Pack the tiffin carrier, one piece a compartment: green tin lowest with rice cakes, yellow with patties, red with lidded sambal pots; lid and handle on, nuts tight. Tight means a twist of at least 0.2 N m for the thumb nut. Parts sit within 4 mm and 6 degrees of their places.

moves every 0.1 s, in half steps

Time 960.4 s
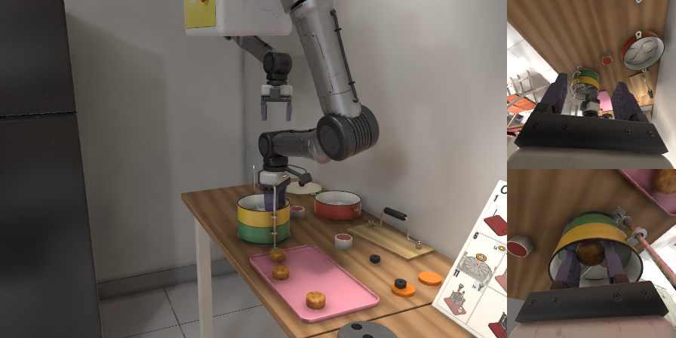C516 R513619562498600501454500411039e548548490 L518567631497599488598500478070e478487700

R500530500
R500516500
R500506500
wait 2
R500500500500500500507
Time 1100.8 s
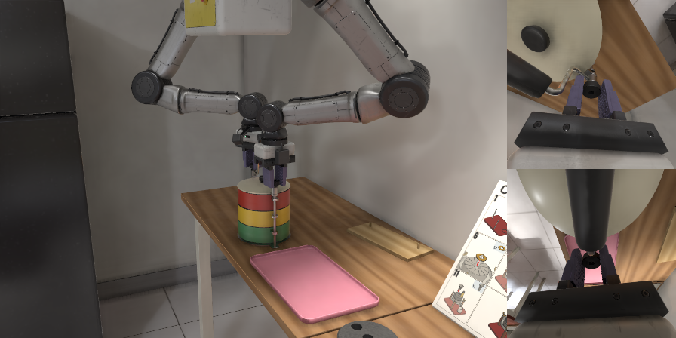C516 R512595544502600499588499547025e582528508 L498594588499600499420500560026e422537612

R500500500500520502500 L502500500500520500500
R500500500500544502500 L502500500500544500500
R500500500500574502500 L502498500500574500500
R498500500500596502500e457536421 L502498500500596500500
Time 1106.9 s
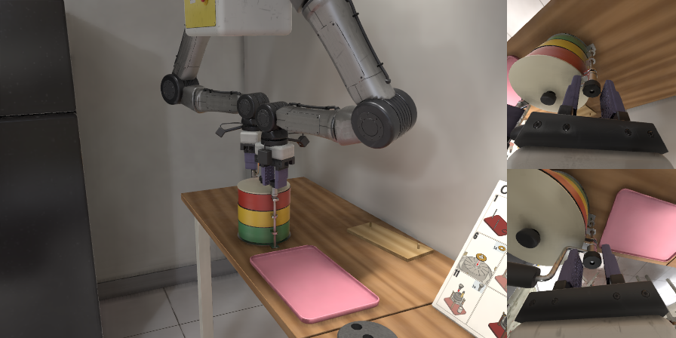C516 R511596545499600499579500439032e566539484 L499594587499600499521501598033e436541639

R500500500500386500500 L500500500502386500500
R500498500500388502500 L500500500502388500500e449492414
R500498500500398502500 L498500498500398500500
R502500502500412500500 L500500500500412498500
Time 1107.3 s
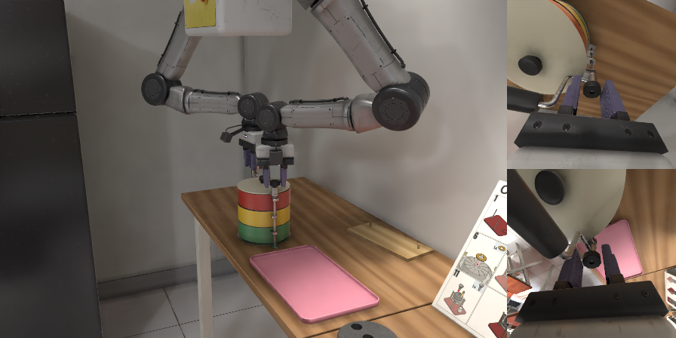C516 R512596544501600499599500513032e578532499 L499594588499600499446501584033e425539622

R500500500500436500500 L500500500500434500500
R500500498498456500500 L500500500502456500500
R500500500498478500500 L500500500502478500500
R502500502500492500500
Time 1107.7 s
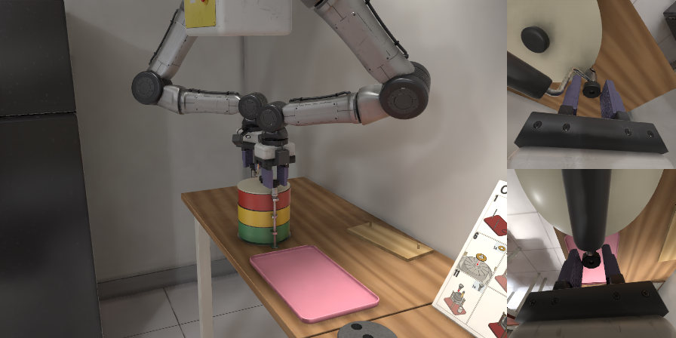C516 R512596544502600498589499546032e582529508 L498594588499600499421500561033e421537612

hold
R500500498500500500467 L502500500500500500467
L502500500
hold
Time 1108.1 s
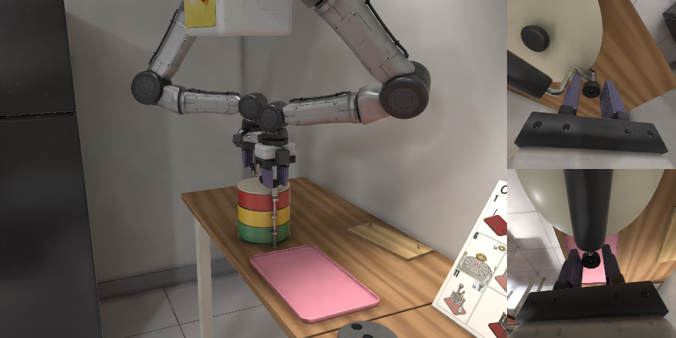C516 R512596544501600499588499547032e582529508 L498594588499600499420500560030e422537612

hold
hold
hold
hold
hold
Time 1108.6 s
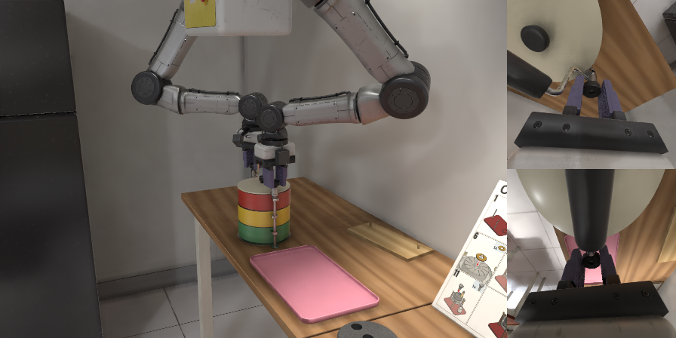C516 R512596544501600498588500547025e582529508 L498594588499600499420500560026e422537612

R500500502500520500500 L500498498498520500500
R500500502500544500500 L500498498498544500500
R500500502500574500500 L500498498498572500500e527512578
R500500502500594500500 L500498498498594500500
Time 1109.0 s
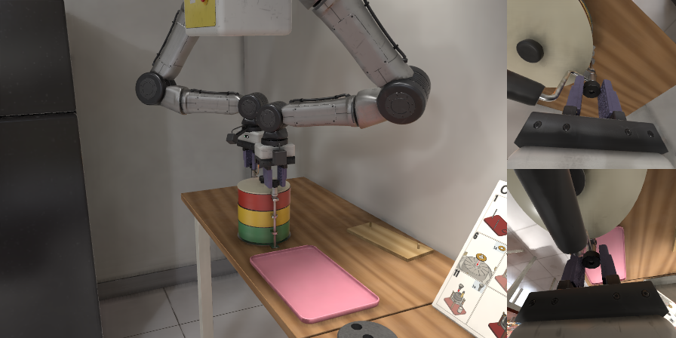C516 R512596544501600498598500521025e579532501 L498594588499600499439500580026e425539620

R500500502500608500500 L500498498498608500500
R500500502502614500500 L500498498498614500500
R500500502502616500500 L500498498498616500500
R500500502500616500500 L500498498498614500500
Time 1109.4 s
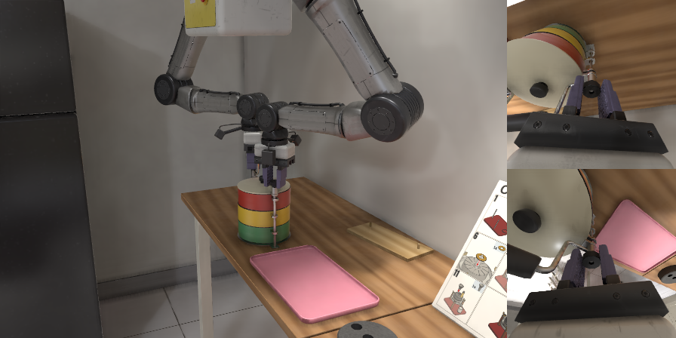C516 R511596544499600498584500446025e568538486 L499594588499600500514500599026e436540638

R500500500500616500500 L500498498498614500500
R500500500500614500500 L500498498498614500500
R500500500500614500500 L500498498500614500500
R500500502500614500500 L500498498500614502500
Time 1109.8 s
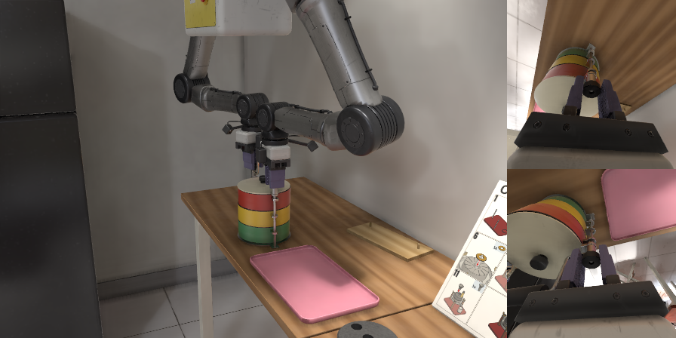C516 R511596545498600499518500402025e554543475 L500594587499600501582500557026e449540651

R500500502500614500500 L500498498500614502500
R500500502500616500500 L500498500500614502500
R500500500500614500500 L500498500500614502500e574490541
R500500500500614500500 L500498500500614502500
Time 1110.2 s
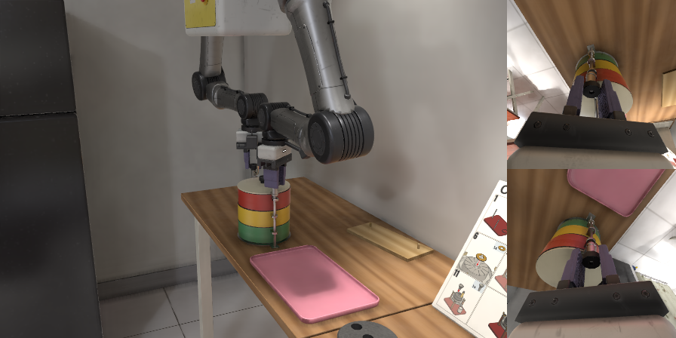C516 R512596545498600501440499420025e538545467 L499594586500600502598500480026e463539660

R500500500500614500500 L500498498500614502500
R500500500500614500500 L500498498500614502500
R500500500500614500500 L500498498500614502500
R500500500500614500500 L500498498500614500500
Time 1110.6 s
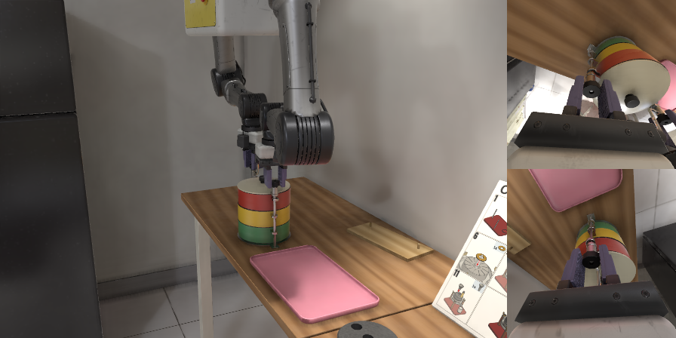C516 R513596545499600502401499489025e519545463 L499594586501600501552500415026e478536665

R500500500500614500500 L500498498500614500500
R500500500500614500500 L500500498500614500500
R500500500500614500500 L500498498500614500500
R500500500500612500500 L500498498502612500500
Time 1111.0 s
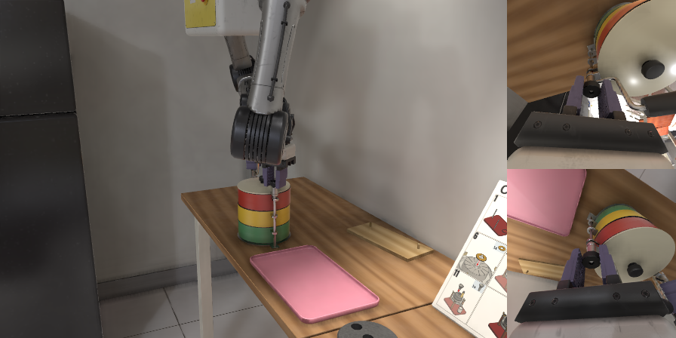C516 R513596545501600502423499564025e499543464 L498594586501600500475500403026e494532667

R498500500500602500500 L500498498502602500500
R498500500500590500500 L500498498500590500500
R498500500500568500500 L500498498500568500500
R500500500500546500500 L500498498500546500500
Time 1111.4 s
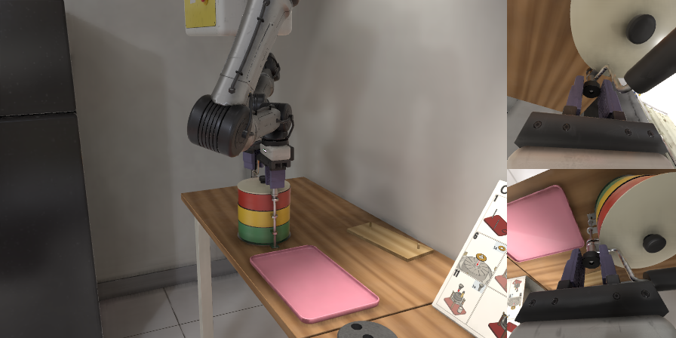C516 R513596544502600501475500597025e482540469 L498594587501600499423500436026e509528665

R500500500500524500500e485496508 L500498498500524500500
hold
L500498498500504500500
hold
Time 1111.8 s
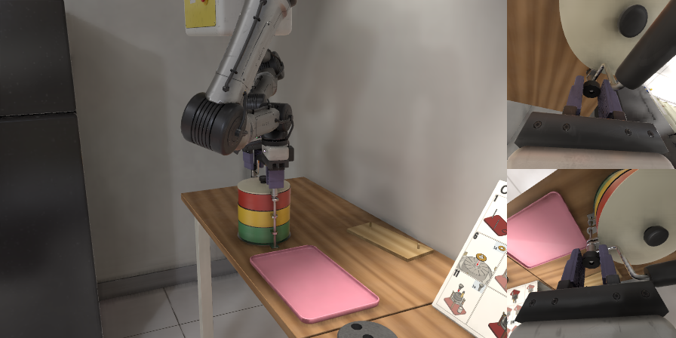C516 R513596544502600501485500599025e480539470 L497594587501600499417501445026e511527665

L498498498500504500500
L498498498500512500500
L498498498500524500500
L500498498498538500500
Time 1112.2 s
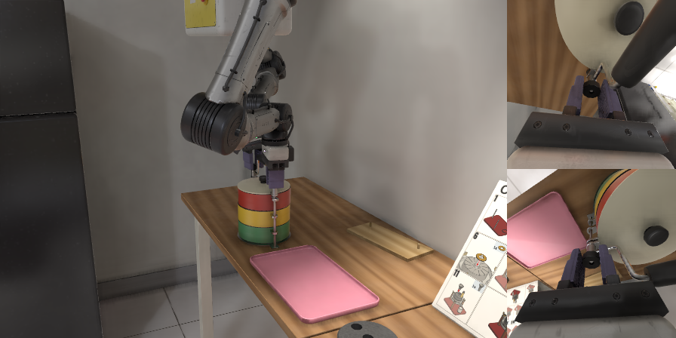C516 R513596544502600501485500599025e480539470 L497594587501600500413501451026e513526664

L500498498498544500500
L500498498500538500500
L500498498500526500500
L500498500500514500500
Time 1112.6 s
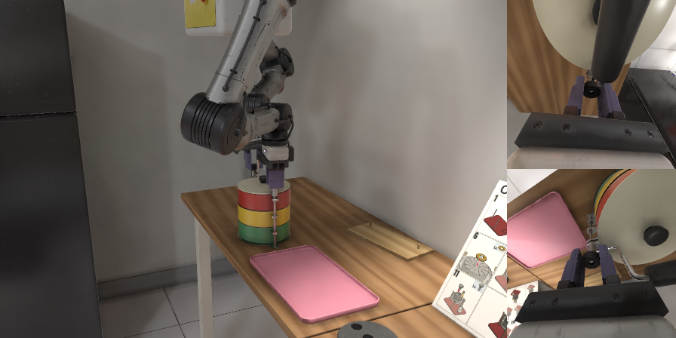C516 R513596544502600501485500599025e480539470 L498594587501600499403501474024e520524662

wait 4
R500500500500502500500 L498496500
hold
hold
L498496500500516500500
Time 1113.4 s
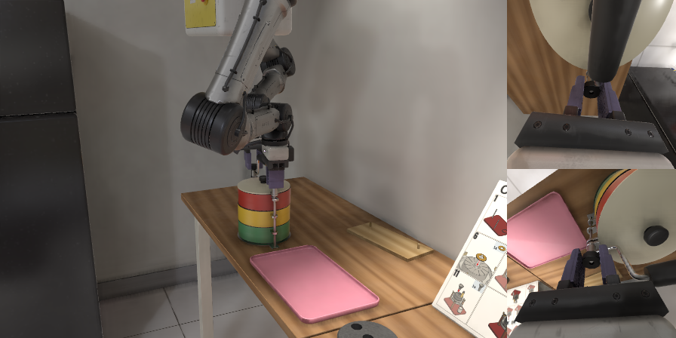C516 R513596544502600501485500599025e480539470 L498594587501600499403501476024e520524662

L498496500500530500500
L498498500500542500500
L498498500500548500500
L498496500500544500500
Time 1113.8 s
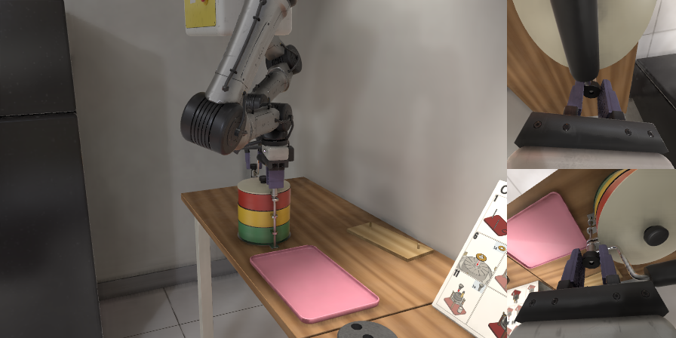C516 R513596544502600501485500599025e480539470 L498594587501600498400501500024e526521659

L498496500500534500500
L498496500500520500500
hold
hold
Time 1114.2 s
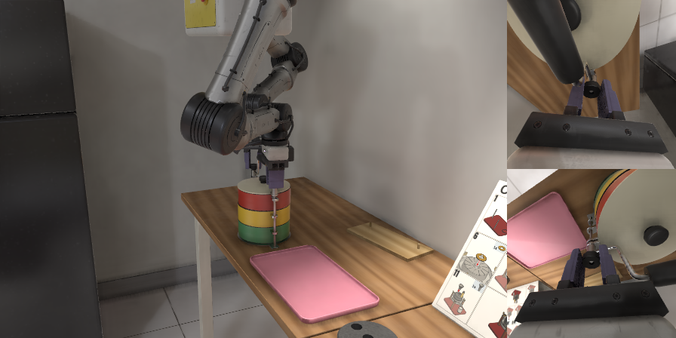C516 R513596544502600501485500599025e480539470 L498594587501600498401501514024e530520657

R500500500500502500515 L498496500500504500514
R500500500500502500508 L498496500500504500510
hold
hold
hold
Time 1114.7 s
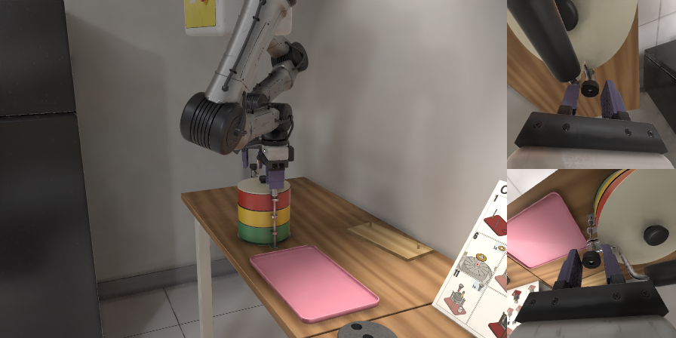C516 R513596544502600501486500599033e480539470 L497593587500600498401501515034e530519657

hold
hold
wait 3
L502502500
hold
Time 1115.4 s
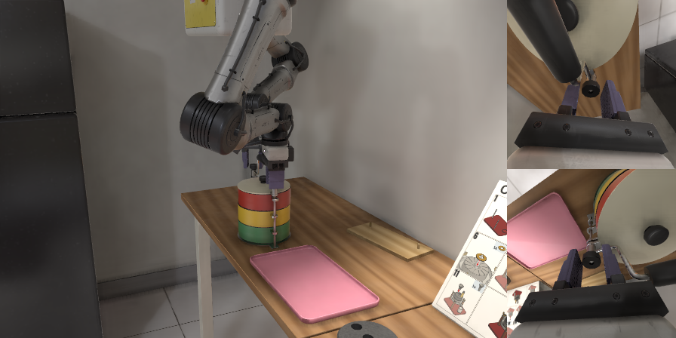C516 R513596544502600501486500599033e480539470 L498594587501600498401501516034e530519657

hold
hold
R498480500 L500482500
R498458500500498500500 L500460502500498500536e503490510
R498434500500488500500 L501444510500490500500e497482524
